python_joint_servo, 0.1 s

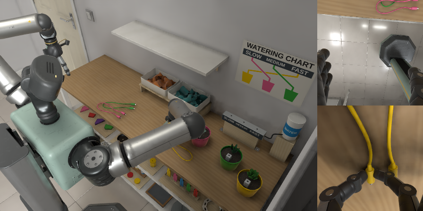R joints 102 29 -125 94 -45 11 -9, 577 -109 19, 7 26 -96, -97 25 -1, 7, tips 0 -13 145, 23 97 134, 0 12 146, -23 97 134. L joints 17 144 -6 120 -73 52 -153, 327 454 368, 0 0 -100, 0 -100 0, 126, tips 0 76 145, 23 -74 147, 0 -74 147, -23 -74 147. Torso joints 706. Base. Camera -126 -716 1107, 53 51 -68, 68 -74 -3
right.servo_j([1.782, 0.505, -2.176, 1.639, -0.783, 0.192, -0.156])
right.gripper.move(0.007)
right.move_thumb(0.000, -0.013, 0.145)
right.move_index(0.023, 0.097, 0.134)
right.move_middle(0.000, 0.012, 0.146)
right.move_ring(-0.023, 0.097, 0.134)
left.servo_j([0.297, 2.510, -0.104, 2.091, -1.271, 0.903, -2.677])
left.gripper.move(0.126)
left.move_thumb(0.000, 0.076, 0.145)
left.move_index(0.023, -0.074, 0.147)
left.move_middle(0.000, -0.074, 0.147)
left.move_ring(-0.023, -0.074, 0.147)
torso.move(0.706)
base.move(0.000, 0.000, 0.000)

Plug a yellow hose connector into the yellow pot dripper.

right.servo_j([1.784, 0.506, -2.175, 1.641, -0.785, 0.191, -0.154])
right.gripper.move(0.000)
right.move_thumb(0.000, 0.014, 0.130)
right.move_index(0.023, 0.091, 0.139)
right.move_middle(0.000, -0.027, 0.120)
right.move_ring(-0.023, 0.091, 0.139)
